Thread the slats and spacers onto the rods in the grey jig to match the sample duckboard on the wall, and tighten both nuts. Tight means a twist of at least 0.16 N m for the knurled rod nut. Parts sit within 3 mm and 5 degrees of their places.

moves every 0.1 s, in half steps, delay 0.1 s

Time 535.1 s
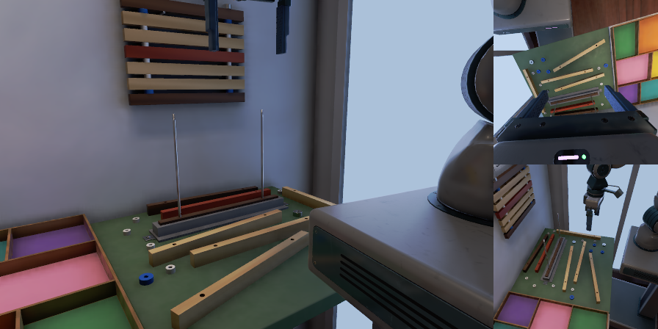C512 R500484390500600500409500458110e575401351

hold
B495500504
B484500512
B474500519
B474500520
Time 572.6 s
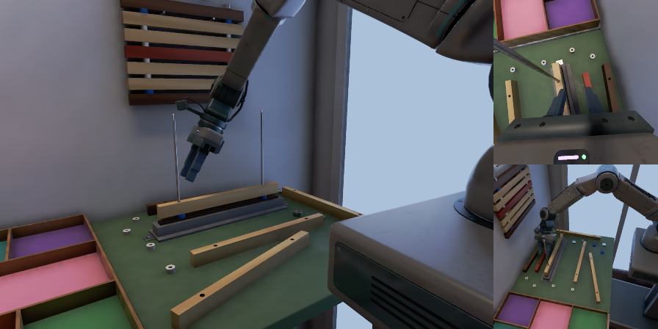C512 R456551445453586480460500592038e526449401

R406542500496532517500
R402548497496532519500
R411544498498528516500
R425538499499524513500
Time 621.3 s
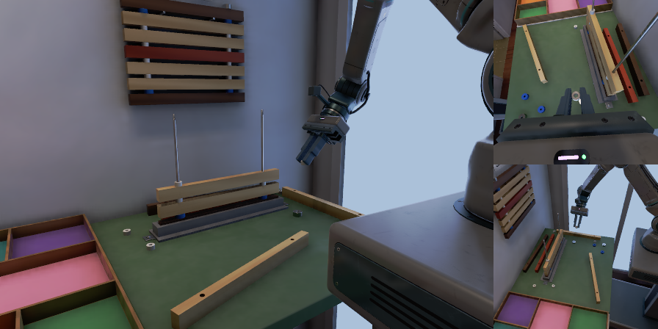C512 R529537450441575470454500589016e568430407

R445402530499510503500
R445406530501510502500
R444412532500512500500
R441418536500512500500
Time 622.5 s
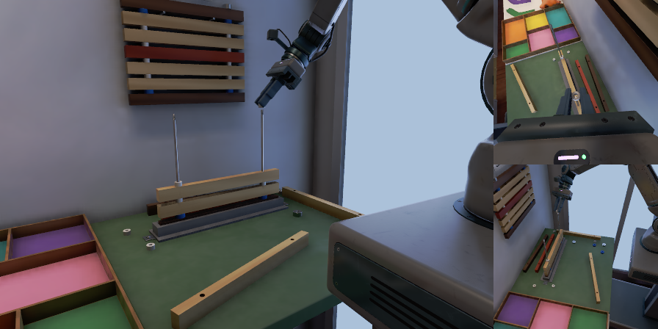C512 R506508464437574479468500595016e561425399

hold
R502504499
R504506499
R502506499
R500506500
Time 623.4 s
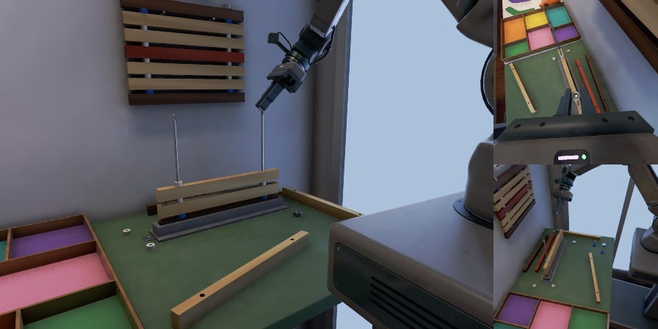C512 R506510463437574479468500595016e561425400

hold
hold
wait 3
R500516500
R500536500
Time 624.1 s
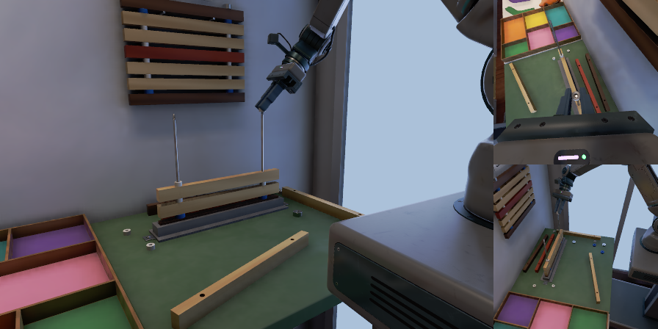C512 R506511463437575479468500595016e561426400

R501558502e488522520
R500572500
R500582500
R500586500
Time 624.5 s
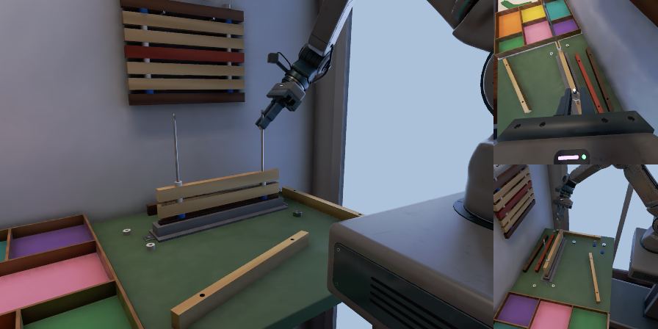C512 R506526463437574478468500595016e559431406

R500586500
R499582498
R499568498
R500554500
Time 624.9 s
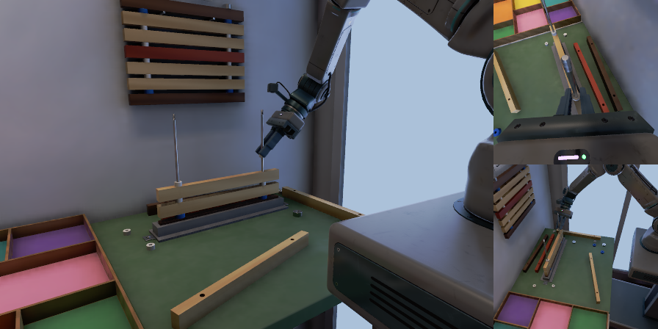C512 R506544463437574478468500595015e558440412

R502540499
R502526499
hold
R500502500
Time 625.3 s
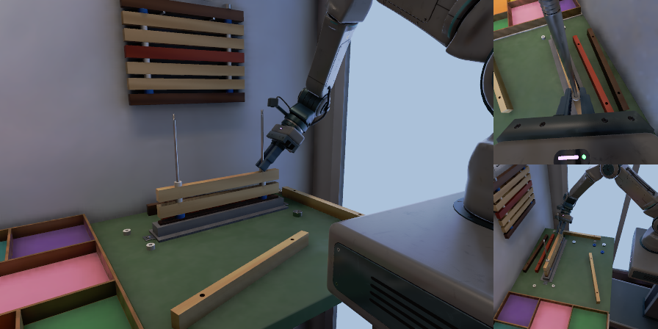C512 R506550463437574479468500595015e557443415

hold
hold
R500500500500500500523
hold
hold
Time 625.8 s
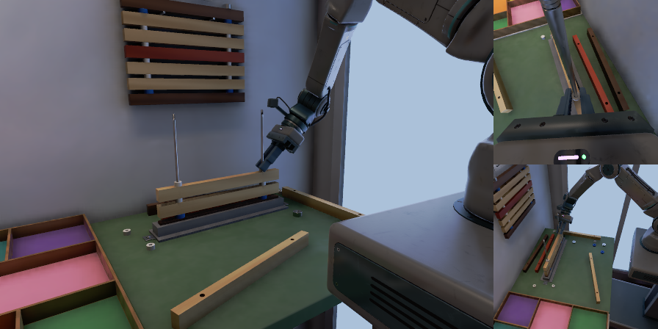C512 R506550463437574479468500595039e557443415

hold
R510494503
R524484508
R534468515501498497500
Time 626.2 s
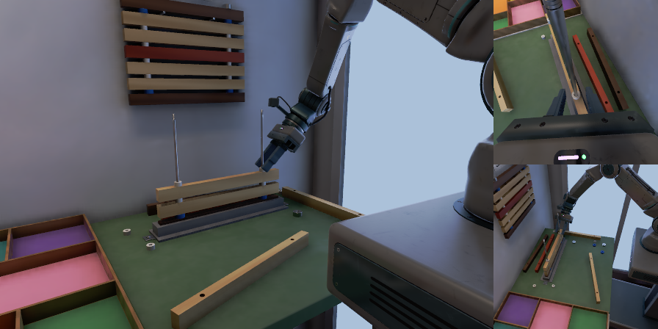C512 R508549464437574479468500595038e559443415

R535452523502494495500
R519438531505488490500
R492430542506482483500
R466438545510478477500
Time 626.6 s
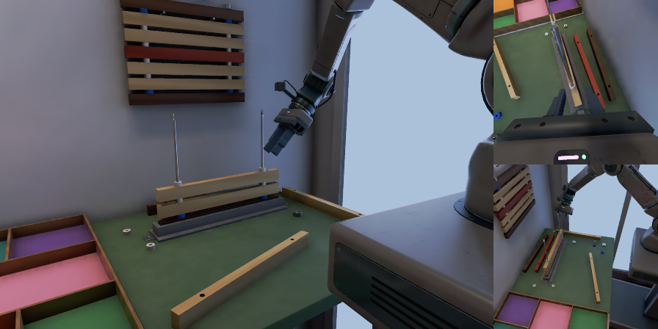C512 R512536471445580476460500592038e558440412

R448462544512478476500
R435494532511480479500
R425530512509484484500
R419554491506488489500
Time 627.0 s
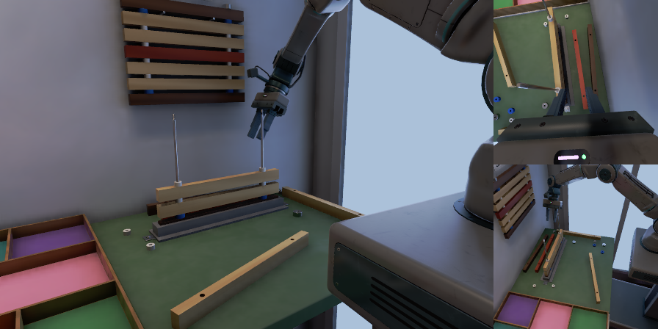C512 R497535477463590476446501584038e546448413

R420562471504494494500
R425564460
R430566456
R432568458
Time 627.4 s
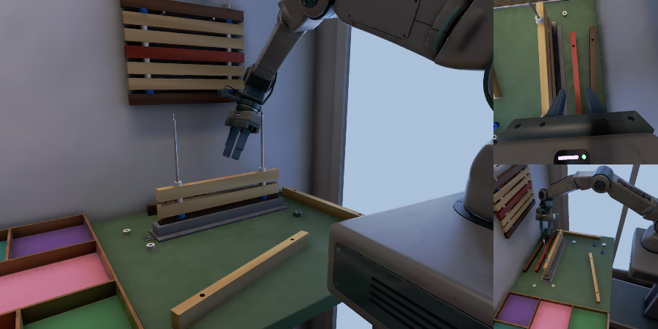C512 R481550469465591476444501583038e536455412

R434566457
R438560457
R444554461e460530485
R456542470
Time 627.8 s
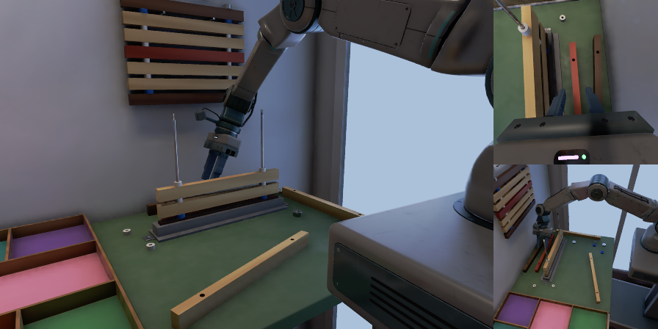C512 R469561461465591476444501583038e527462409

R471528479
R485514489
R494504496
hold
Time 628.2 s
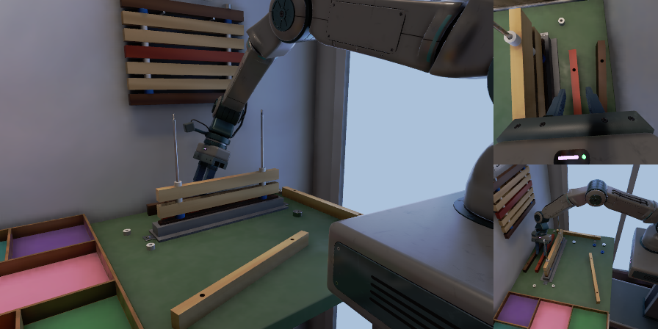C512 R464565458465591476445500583038e524465408

hold
hold
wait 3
R499514498
R499526498
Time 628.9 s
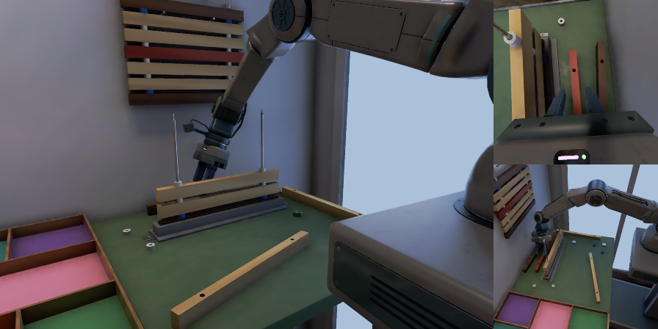C512 R464567458465591476444500583038e524465408

R499534498
R499532498
R500526500
R503522501
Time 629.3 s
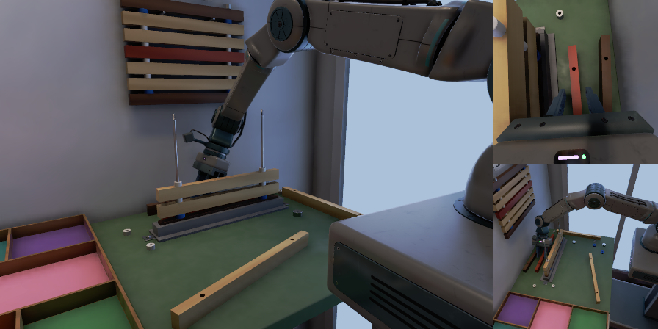C512 R464573457465591476444500583038e524470410

R503516501
R503512501
R500508500
hold
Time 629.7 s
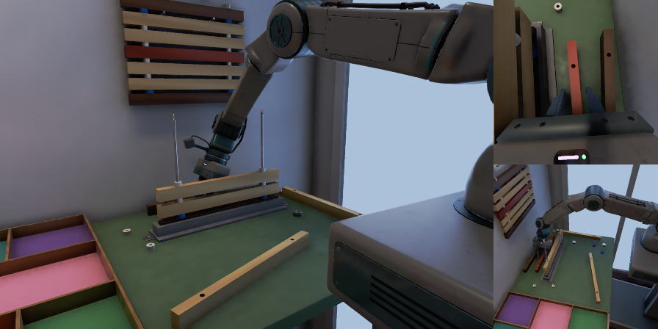C512 R464576458465591476444500583038e524472410

hold
R502500499
hold
hold
hold
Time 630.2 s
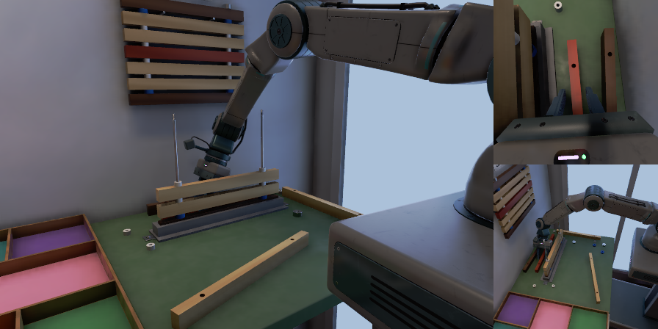C512 R465576457465591476445500583038e524471410

hold
hold
R500500500500498500462
hold
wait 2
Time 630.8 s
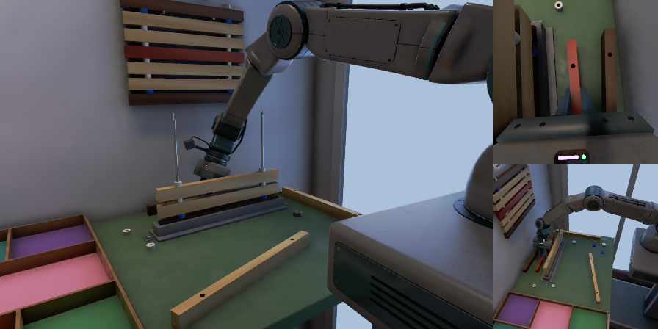C512 R464576457465591476444500583017e523472410

R500488500
R500468500
R502438499
R504410494
R503392486
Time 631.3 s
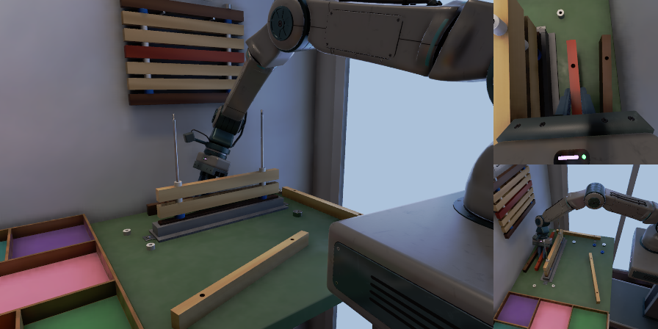C512 R465567457465591476444500583017e525463408

R505390479
R505392474
R505392474
R505394474
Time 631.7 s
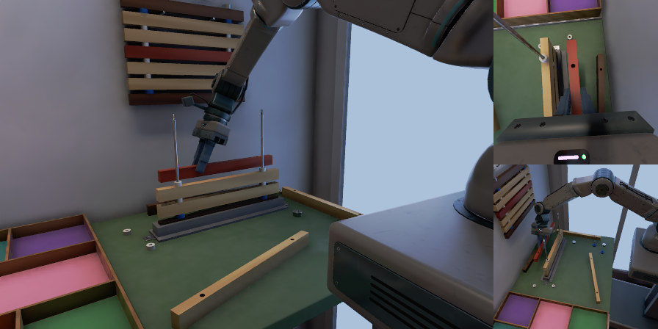C512 R466543453465591476444500583017e529446400

R506396472
R507398469
R509396467
R509402462
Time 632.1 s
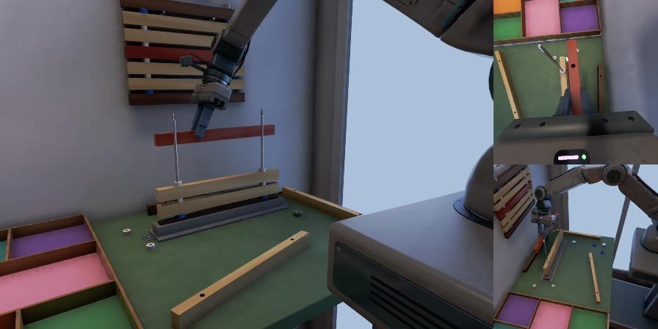C512 R467521446465591476444500583017e534432391

R506412461
R505436468
R505464474
R502492484
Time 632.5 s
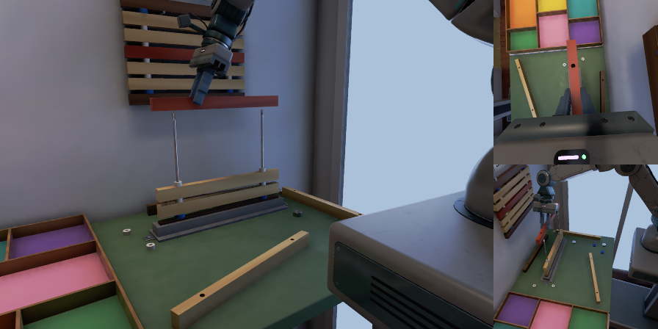C512 R468504439465591476444500583017e538424383

R500512494
R500520500
hold
R500502500502502499500
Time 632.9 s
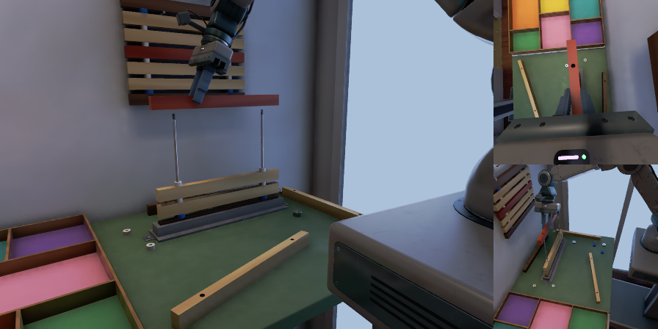C512 R468506437465591476444501583017e538424384

hold
R500498500
R501500502
R502504499
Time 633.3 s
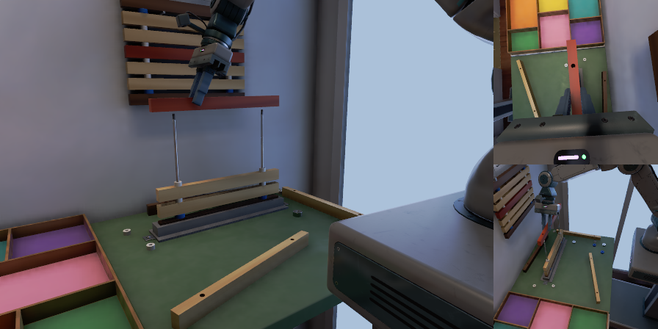C512 R468506437465591477444500583017e538424383

R500506500
R500508500
R501508502
R501508502
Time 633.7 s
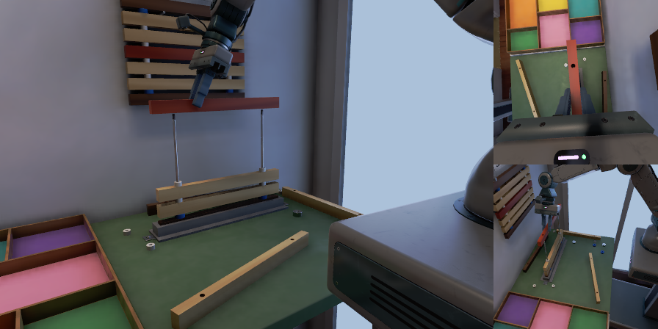C512 R468508437465591477445500583017e537424383

R500506500
hold
R500500500
hold
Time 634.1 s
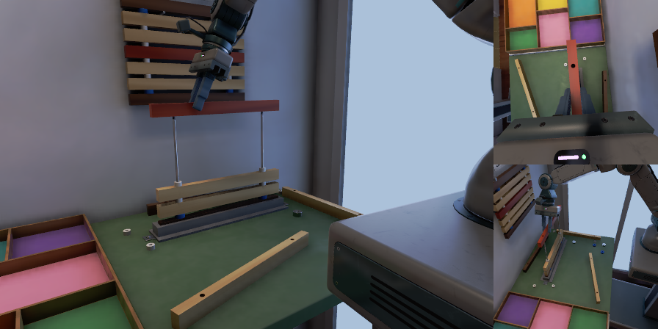C512 R468509438465591477444500583017e537425384

hold
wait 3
R500518500e491506499
R499538498e488512502
R499556498e487516509
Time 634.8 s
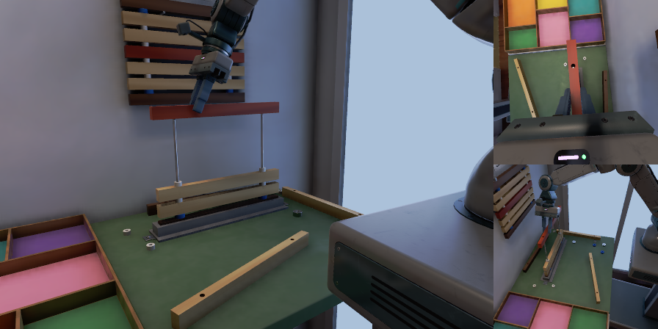C512 R468515437465591477444500583017e536426384

R502566499
R502572499
R500574500
R502572499
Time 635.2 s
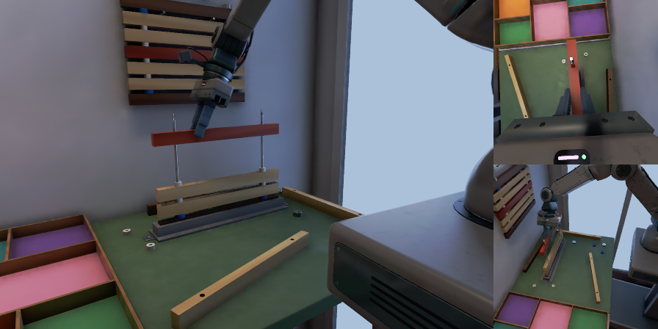C512 R468528437465591477444500583017e533431388

R504572500
R503564501
R501556502
R500542500
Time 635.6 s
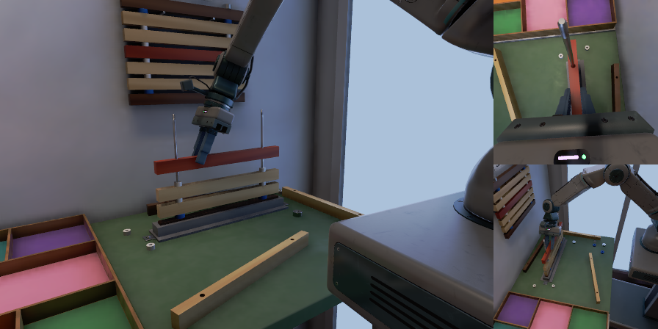C512 R468544437465591477444500583017e530437392

R500528500
R501512502
hold
hold
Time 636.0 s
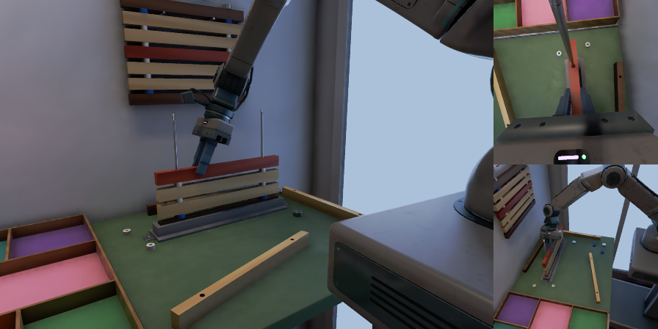C512 R468546438465591477444500583017e529439394

R502502499500500500521
hold
hold
hold
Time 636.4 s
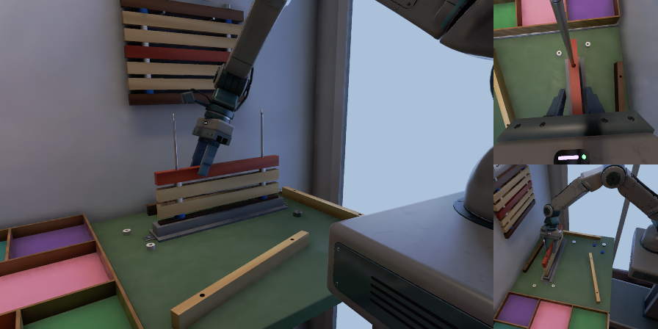C512 R468547437465591477444500583038e529439394

hold
R501484502
R503462501500502500500
R507432506500508500500
R513410512500514500500
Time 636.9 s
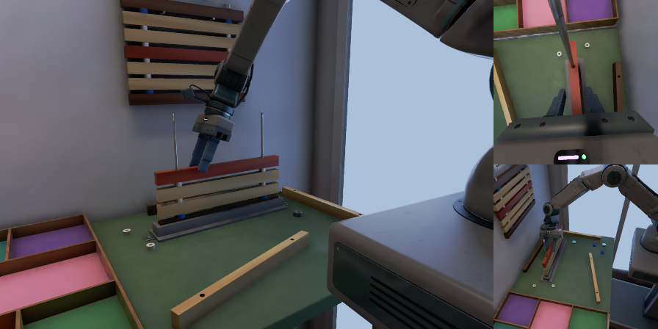C512 R469541438465591477446500584038e531435391

R520400518499520503500
R526400522499526503500
R532406533498532501500
R536420544498534501500
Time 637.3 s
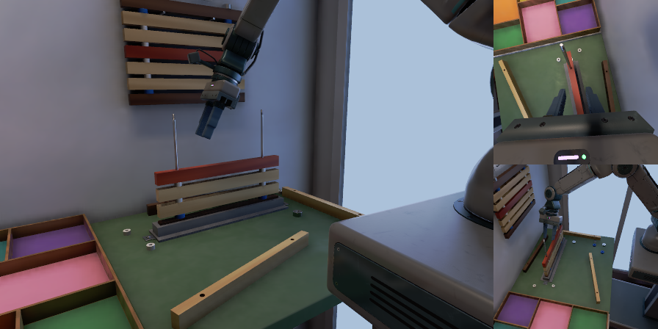C512 R474520442460590483461500592038e539424385

R545450560499534503500
R551482577501536502500
R552508589501534502500
R549528593499530503500
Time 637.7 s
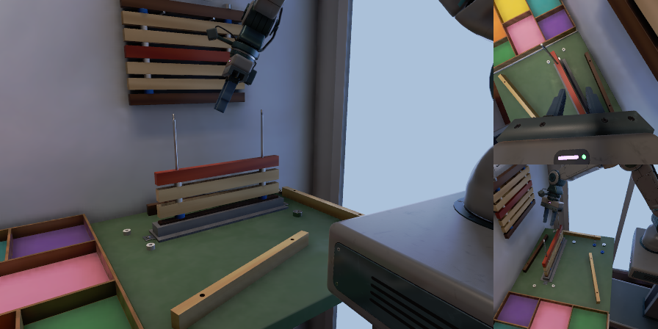C512 R484511457456590494487500599038e543423387

R550538590499530503500
R551540588501530502500
R550538586503528501500e499538543
R551540588501528502500e500542545
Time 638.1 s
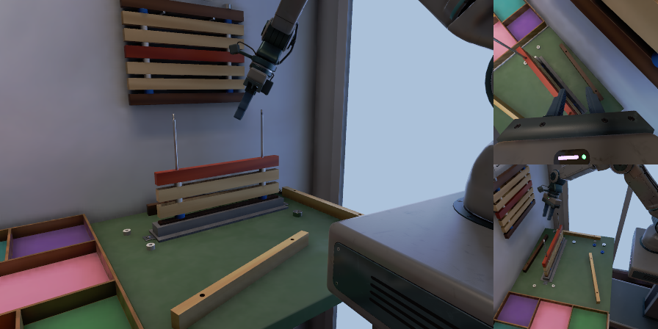C512 R496520479454589505511500599038e544431398

R552540591501530502500
R554540591501530502500
R554546584503530501500
R554556578503532501500
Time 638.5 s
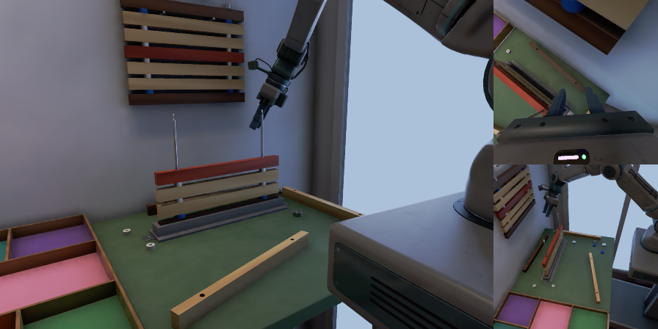C512 R506528496455588514531500595038e546442409

R549570560503534503500
R546584540501536504500
R538592515501536502500
R528596496503532501500
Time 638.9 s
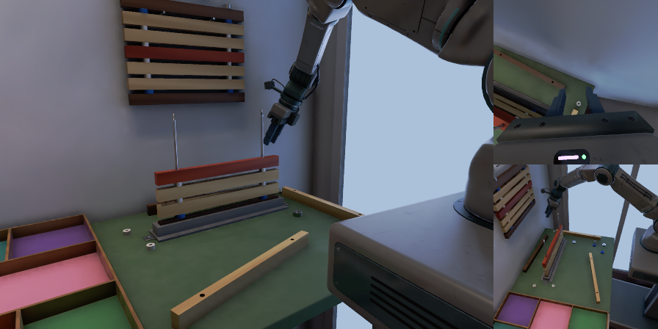C512 R517544508459587526554501584038e547450415

R521590483503528501500
R518580480502524499500
R512560482502518499500
R508540486500512500500
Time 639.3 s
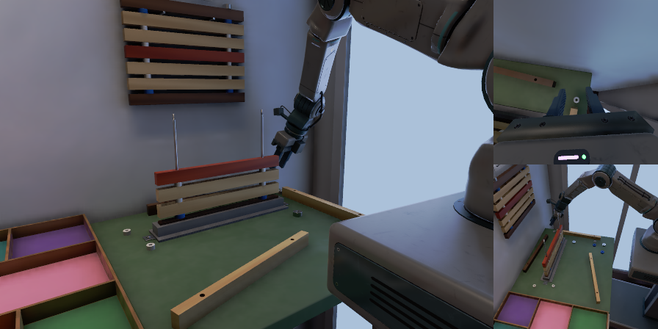C512 R522564504465587535571500571038e547454417

R505520492
hold
hold
hold
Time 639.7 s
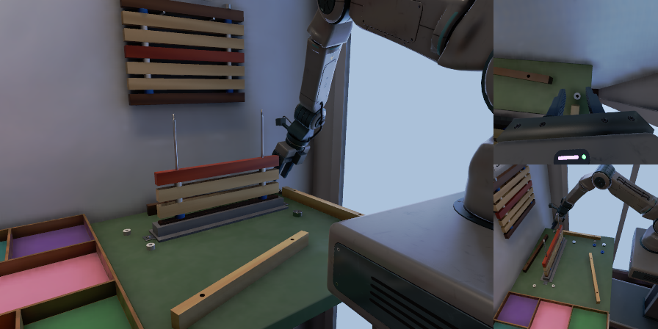C512 R522566503466587536572500569038e547454418

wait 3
R500512500
R503526501
R503534501
R501532502e502522512
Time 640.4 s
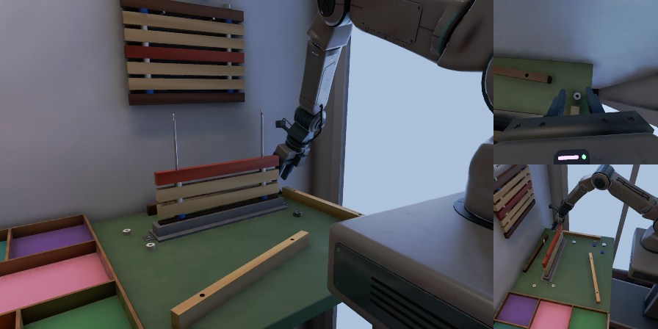C512 R523570503466587536572500569038e548457420

R500530500e499520509
R500524500e501516508
R500518500e502512506
R500512500e502510506
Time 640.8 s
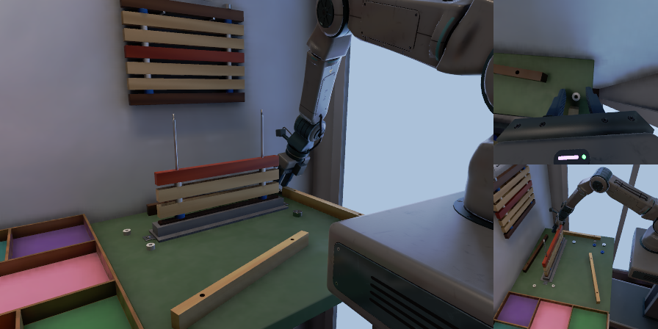C512 R523576503466587536572500569038e548461421

R500508500e503504503
Re503502501
hold
hold
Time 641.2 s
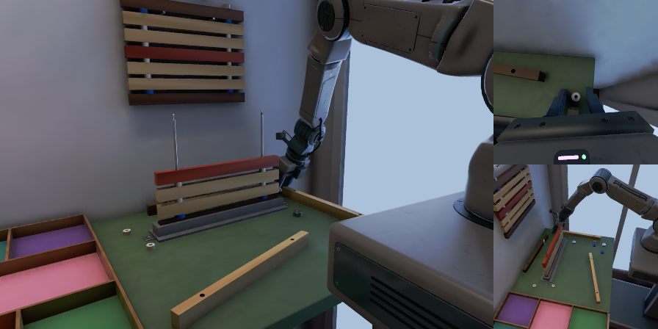C512 R523578503466587536572500569038e549462422

R500500500
hold
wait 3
R500500500501500502473
hold
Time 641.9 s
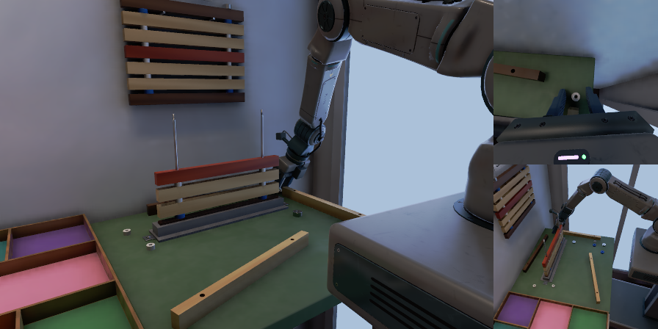C512 R523578503465587536572500569027e549462422

hold
hold
R499488498
R499470498
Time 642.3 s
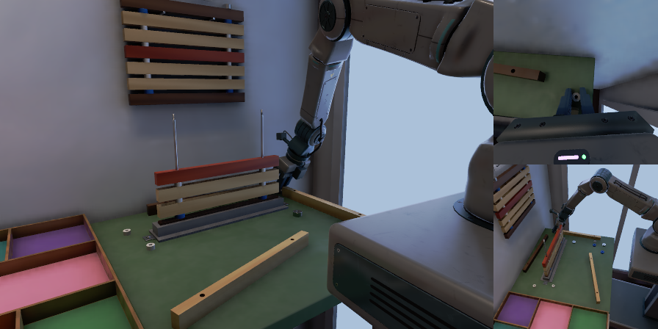C512 R523577503465587536572500569015e549461422

R498444490500494500500
R498422477499484498500
R497414465499476498500
R495422455500468500500
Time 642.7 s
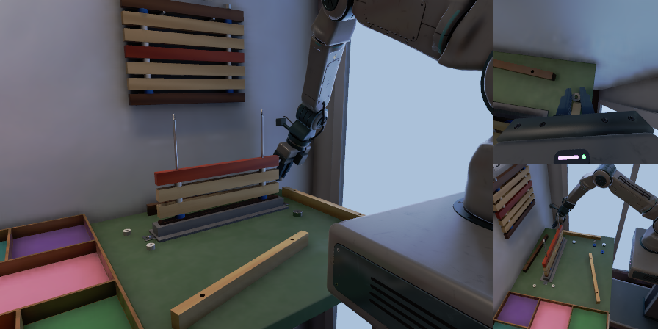C512 R522562499462587532565500576015e550449416

R496428450500464500500
R499430449498464501500e513446467
R499428449498464501500
R498428449500462500500
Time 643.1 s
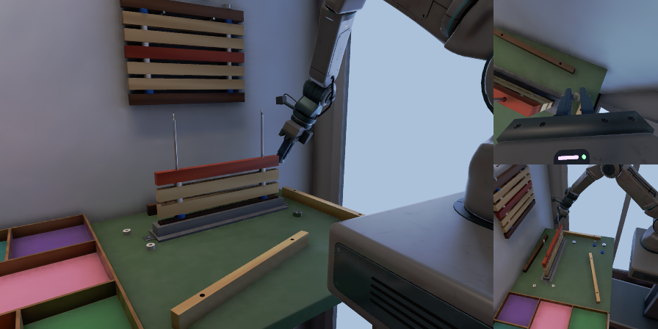C512 R521546488455586522542500591015e553437408

R495428448500462500500
R489428449497464499500
R483428451497464499500
R482430453498462501500
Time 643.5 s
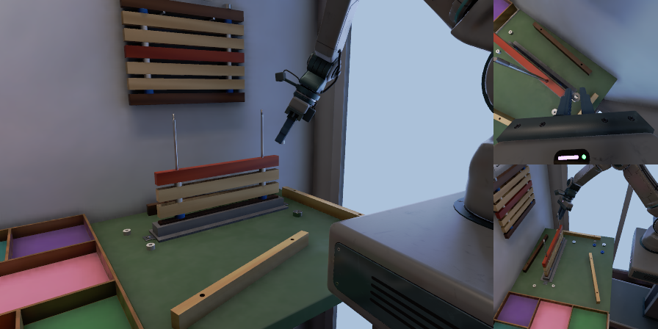C512 R519530477451587508516500599015e556427400

R480430459500462500500
R473430463500464500500
R464430467498464501500
R459432471498464501500
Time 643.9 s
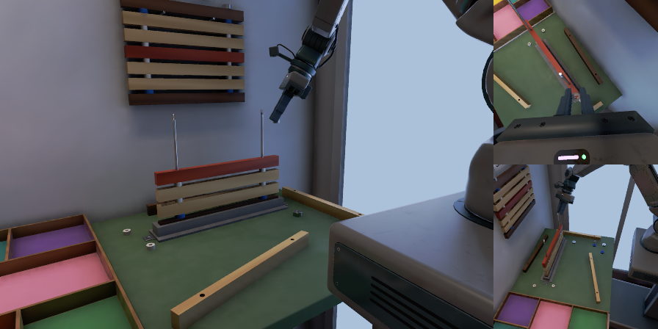C512 R513515468450587495489500599015e557422395

R463442476500468500500
R471460479500476500500
R480484486500482500500
R489508494
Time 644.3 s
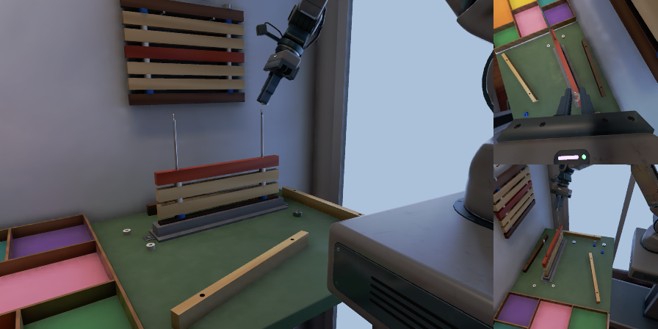C512 R507506464453587485470500595015e556422393

R495516498498496501500
hold
hold
hold
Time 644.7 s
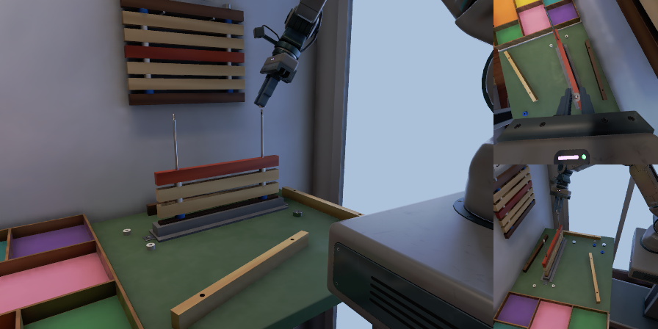C512 R506508463453587484468500595015e555423394

R499502498
R501504497
R502506499
R501506502
R500508500
